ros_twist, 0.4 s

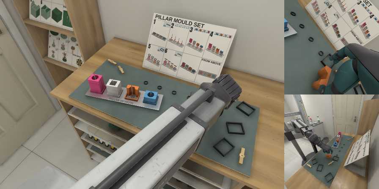R 686 82 97, 0 1 -100, 78 63 0, 68, tips 15 6 122, 24 89 123, 7 89 123, -8 32 78, -18 32 70. Base. Camera 158 -107 710, 46 49 -74, 70 -71 -3

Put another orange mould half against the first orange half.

twist: {linear: {x: 0.005, y: -0.009, z: -0.010}, angular: {x: -0.01, y: 0.00, z: 0.08}}
gripper: {position: 0.068}
thumb: {thumb_x: 0.000, thumb_y: 0.000, thumb_z: 0.000}
index: {index_x: 0.000, index_y: 0.000, index_z: 0.000}
middle: {middle_x: 0.000, middle_y: 0.000, middle_z: 0.000}
ring: {ring_x: 0.000, ring_y: 0.000, ring_z: 0.000}
little: {little_x: 0.000, little_y: 0.000, little_z: 0.000}
cmd_vel: {linear: {x: 0.000, y: 0.000}, angular: {z: 0.000}}
